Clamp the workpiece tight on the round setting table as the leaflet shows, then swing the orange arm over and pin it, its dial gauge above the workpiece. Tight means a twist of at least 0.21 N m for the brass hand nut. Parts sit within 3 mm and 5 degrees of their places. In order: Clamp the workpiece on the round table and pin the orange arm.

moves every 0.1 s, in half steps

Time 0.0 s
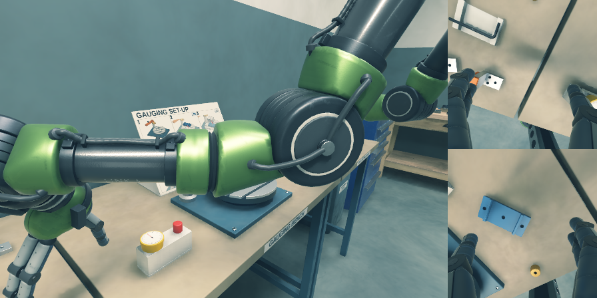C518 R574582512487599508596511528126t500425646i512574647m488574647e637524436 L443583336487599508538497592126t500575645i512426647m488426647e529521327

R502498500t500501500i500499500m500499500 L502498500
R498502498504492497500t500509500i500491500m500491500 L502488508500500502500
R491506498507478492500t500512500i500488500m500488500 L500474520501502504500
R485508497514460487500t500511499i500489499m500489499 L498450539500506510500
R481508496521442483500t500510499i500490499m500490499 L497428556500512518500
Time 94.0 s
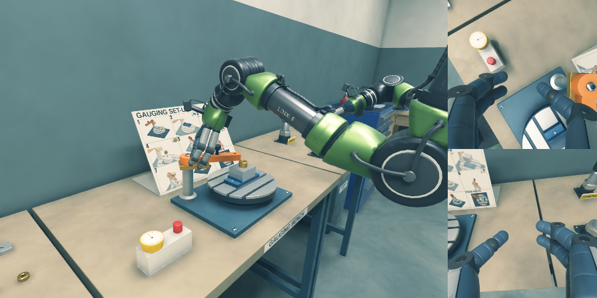C518 R605549501438557553565500576039t500471646i512527646m488528647e673538403 L487560403464593489476502597041t500529645i512471647m488471647e576536342

L463558400505488454500
L464566407505486456500
L469576419505486458500
L476582434504488462500
L484578454504492472500
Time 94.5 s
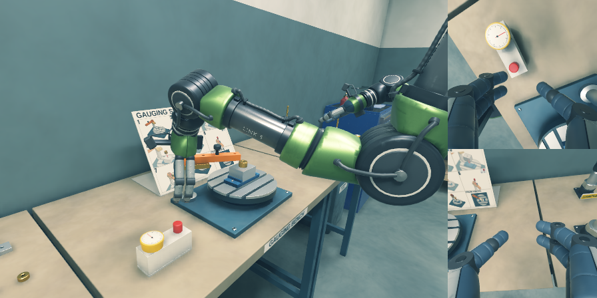C518 R605549501438557553565500576039t500471646i512527646m488528647e673538403 L481573387492599491470506595041t500529645i512471647m488471647e567534341

L494564473503496483500
L499540486
hold
L502506498
hold
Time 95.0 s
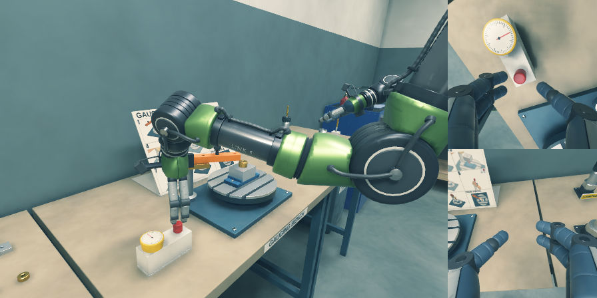C518 R605549501438557553565500576039t500471646i512527646m488528647e673538403 L480583382503600492468508594041t500529645i512471647m488471647e565534340

hold
hold
hold
L503510495500498500500t500498501i500503500m500504500
L503522493t500497499i500503499m500504499
L504532491t500498500i500503500m500503500
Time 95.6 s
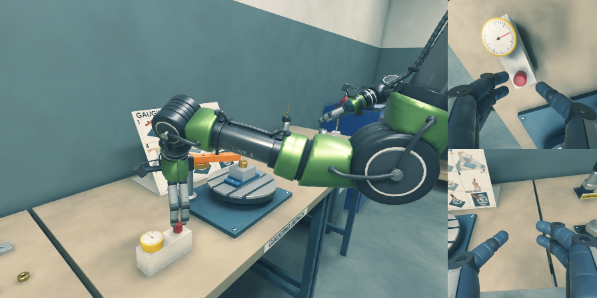C518 R605549501438557553565500576039t500471646i512527646m488528647e673538403 L480586381503600492467508594036t500527645i512473646m488474647e565534340

L503534495t500496499i500504499m500504499
L502530498t500501500i500499500m500501500
L502524500t500500501i500500501
L502516500i500499500m500499500
hold
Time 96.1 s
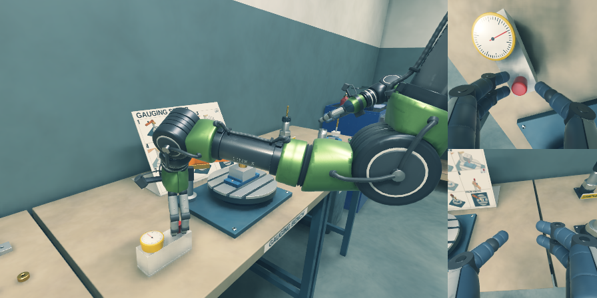C518 R605549501438557553565500576039t500471646i512527646m488528647e673538403 L480591381503600492467508594035t500527646i512474647m488475646e566534340

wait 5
L500498498
hold
hold
hold
Lt500495499i500503500m500504500
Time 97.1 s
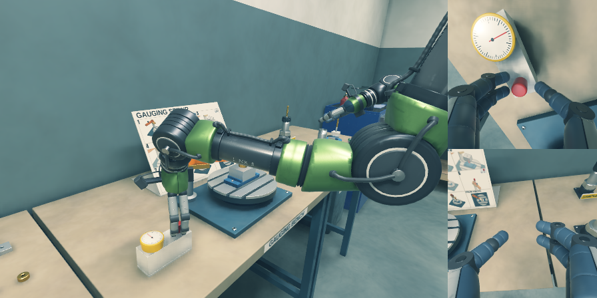C518 R605549501438557553565500576039t500471646i512527646m488528647e673538403 L480591381503600492467508594035t500526646i512474646m488475646e565534340

Lt500494499i500504500
Lm500504500
Lt500495500i500504500m500504500
Lt500496500i500504500m500504500
Lt500496500i500504500m500504500
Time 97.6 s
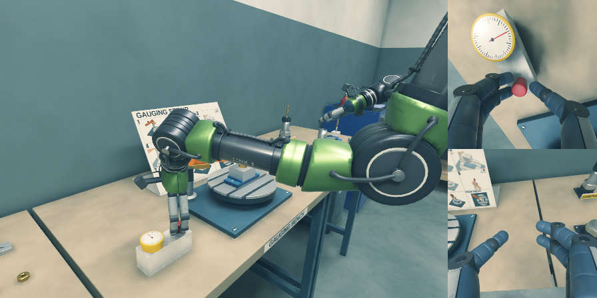C518 R605549501438557553565500576039t500471646i512527646m488528647e673538403 L480591381503600492467508594020t500518645i512480646m488481646e565534340

Lt500496500i500504500m500504500
Lt500496500i500504500m500504500
Lt500498500i500504500m500505500
Lt500501500i500504500m500499500
L502500498i500504500m500499500
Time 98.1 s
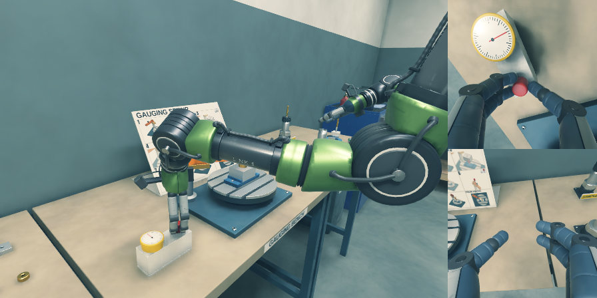C518 R605549501438557553565500576039t500471646i512527646m488528647e673538403 L480591381503600492467508594015t500516646i512485646m488483647e565534340

Lt500496499i500502500m500504499
Lt500487495i500507497m500511496
Lt500482493i500510496m500515495
L502496500t500484493i500510496
L502482500i500510496
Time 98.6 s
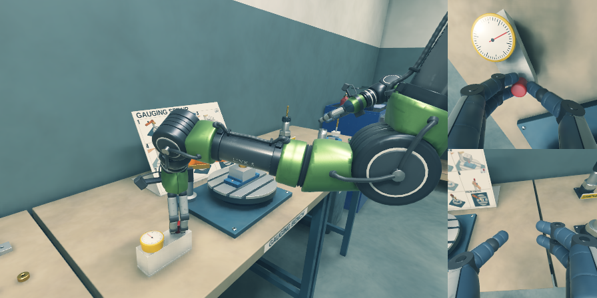C518 R605549501438557553565500576039t500471646i512527646m488528647e673538403 L480591381503600492467508594011t500513645i512487646m488484647e565534340

L502464500
L502450500t500486494
L502440500m500515494
L502432502
L502424508
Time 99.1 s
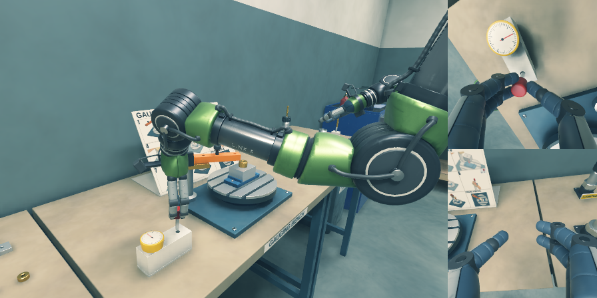C518 R605549501438557553565500576039t500471646i512527646m488528647e673538403 L480581381503600492467508594011t500513645i512487646m488484647e565534340

L506412527
L510404549
L515406572
L517412590
L520424604
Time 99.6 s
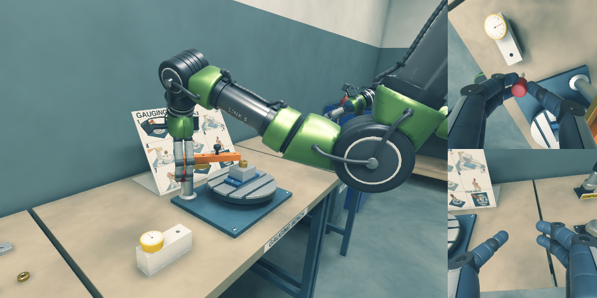C518 R605549501438557554565500576039t500471646i512527646m488528647e673538403 L481564392503600492467508594011t500513645i512487646m488484647e561532345

L522432614
L523444620
L524452622
L524460624
L524468626
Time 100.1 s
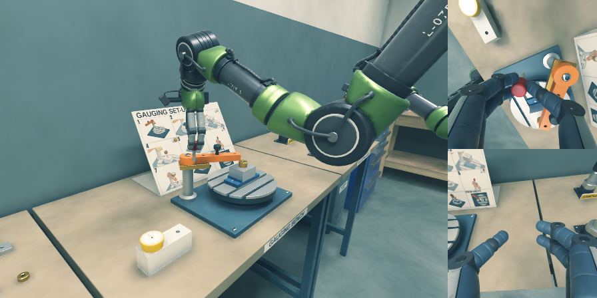C518 R605549501438557554565500576039t500471646i512527646m488528647e673538403 L486553416503600492467509594011t500513645i512487646m488484647e555527357

L524480624502498500500
L524494615
L519510590
L514522558t500484493i500512495m500517493
L508522529t500482491i500514494m500519492
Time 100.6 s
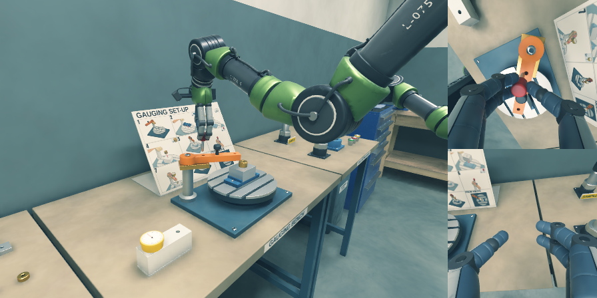C518 R605549501438557553565500576039t500471646i512527646m488528647e673538403 L490553439503600492466509594010t500513644i512487646m488484647e553522368

Lt500484493i500513495m500518493
Lt500487494i500510496m500515494
hold
hold
L500502500500500498500
L498506500497500495500
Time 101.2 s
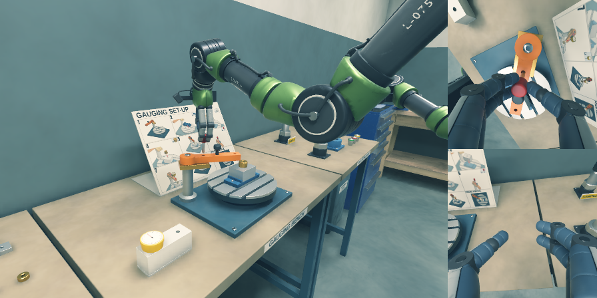C518 R605549501438557553565500576039t500471646i512527646m488528647e673538403 L490554440504600492466508594011t500513644i512487646m488484647e553522368

L498510498
L500516498
L502518498
L504520497
hold
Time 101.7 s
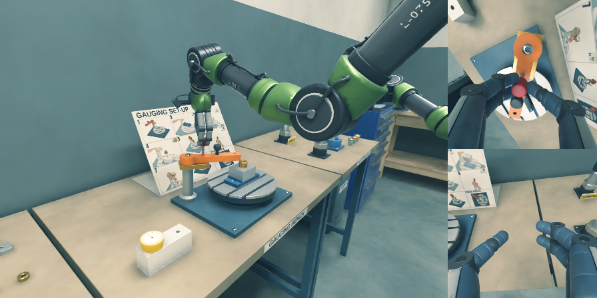C518 R605549501438557553565500576039t500471646i512527646m488528647e673538403 L490558440506599491467511594011t500513644i512487646m488484647e552521369

L502506498
hold
hold
hold
hold
L502514498
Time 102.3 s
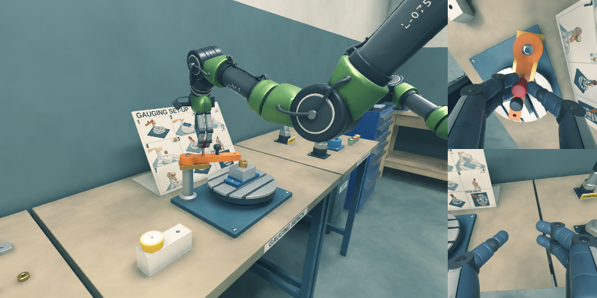C518 R605549501438557553565500576039t500471646i512527646m488528647e673538403 L490559440506599491467510594011t500513644i512487646m488484647e552521369

L502528498
L504536497
L502534498
L502522498
hold
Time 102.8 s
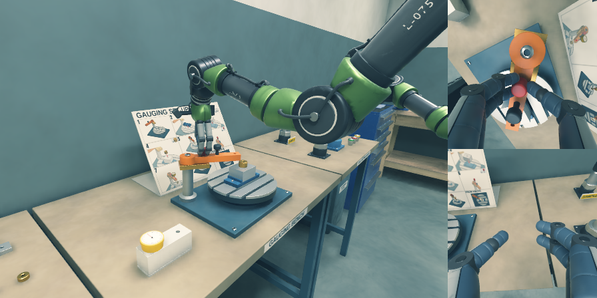C518 R605549501438557553565500576039t500471646i512527646m488528647e673538403 L490565440506599491467511594010t500513644i512487646m488484647e553522368

hold
Lt500485493i500511495m500517493
Lt500483492i500513494m500519492
Lt500480491i500515494m500520491
Lt500490496i500507497m500511496
L502498498t500501500i500500501m500500501
Lt500502500i500498500m500498500
L502498500t500503500i500497500m500497500
L502488500t500503500i500496500m500497500
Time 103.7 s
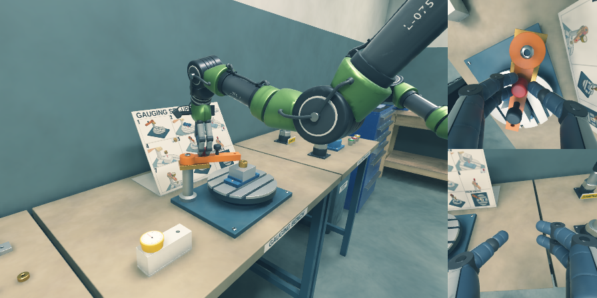C518 R605549501438557553565500576039t500471646i512527646m488528647e673538403 L490565440506599491466510594015t500516645i512485646m488482647e553522368

L502470500t500508500i500491500m500493499
L498450490t500516501i500483501m500485500
L495440477500504500500t500521501i500479501m500481500
L487444448502508500500
L478462417502514502500t500510500
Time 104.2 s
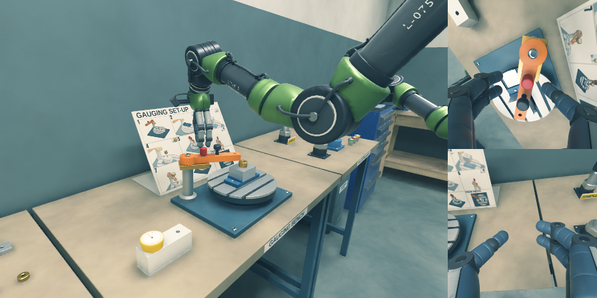C518 R605549501438557553565500576039t500471646i512527646m488528647e673538403 L488555435505599491469510595058t500538646i512463647m488463647e552522367

L469484390502520502500
L465500374502524502500
L462512369502526500500
L464520369502526500500i500499500
L465526372502526502500
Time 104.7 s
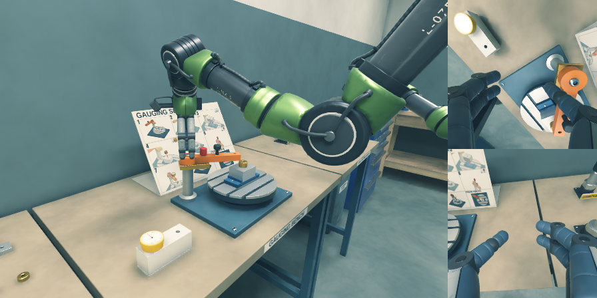C518 R605549501438557553565500576039t500471646i512527646m488528647e673538403 L482556412503600493484508598062t500541645i512461647m488461647e552526355

L465532372502526502500
L465538374502526502500
L466544376502526502500
L467552380502526502500
L469560384502526502500
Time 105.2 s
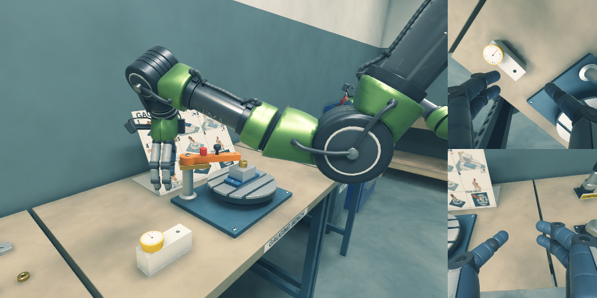C518 R605549501438557553565500576039t500471646i512527646m488528647e673538403 L474564387501600495502505600063t500541645i512461647m488461647e552529344

L471570394500526502500
L475580409500524502500
L484582432500520502500
L491572457
L497552478500506500500
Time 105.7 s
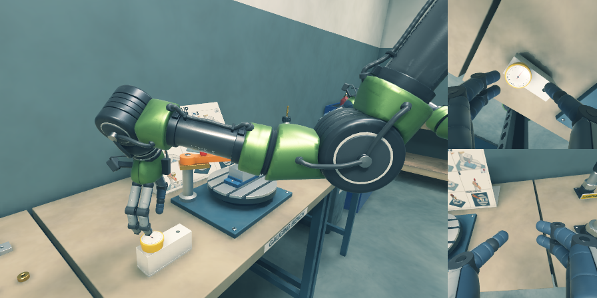C518 R605549501438557553565500576039t500471646i512527646m488528647e673538403 L469581369499600496518504598063t500541645i512461647m488461647e551529339

L500530490
hold
hold
hold
hold
L504508497
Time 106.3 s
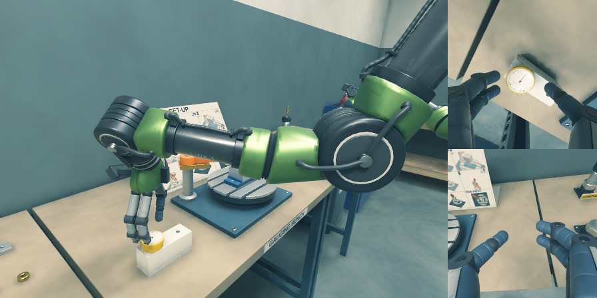C518 R605549501438557553565500576039t500471646i512527646m488528647e673538403 L468584368499600495519505598063t500541645i512461647m488461647e551529338

L507520494
L507530492
L505534495
L502530498
L502526500
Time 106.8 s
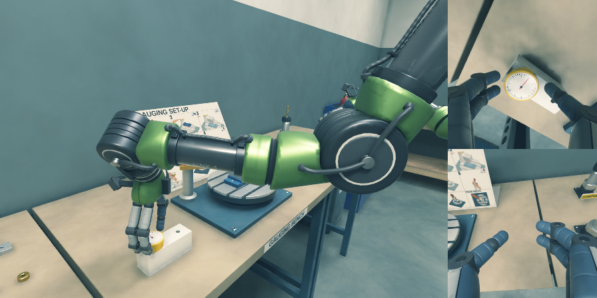C518 R605549501438557553565500576039t500471646i512527646m488528647e673538403 L469590368500600495519505598063t500541645i512461647m488461647e551529338

hold
hold
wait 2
Lt500495500i500505500m500505500
hold
Lt500495500i500505500m500505500
